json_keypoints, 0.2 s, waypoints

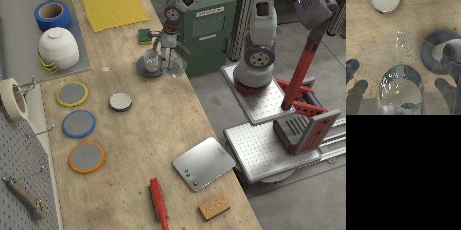R 604 -167 200, 25 -2 -97, -8 -100 0, 117, tips 18 -71 146, 18 62 149, -18 57 149, -18 -65 149. Camera 914 902 1318, -19 -55 -81, -95 32 0
{"arm": {"points": [573.6, -164.0, 316.1, 609.1, -98.2, 199.8, 598.2, -234.9, 200.0], "thumb": [18.5, -70.8, 145.6], "index": [18.4, 62.4, 148.6], "middle": [-18.4, 57.3, 148.5], "ring": [-18.4, -65.4, 148.7]}}

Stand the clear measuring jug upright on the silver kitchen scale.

{"arm": {"points": [572.6, -150.6, 319.4, 608.4, -86.2, 206.7, 617.8, -208.0, 206.3], "thumb": [18.4, -46.4, 151.2], "index": [18.4, 23.7, 152.1], "middle": [-18.4, 9.8, 143.8], "ring": [-18.4, -34.6, 152.1]}}
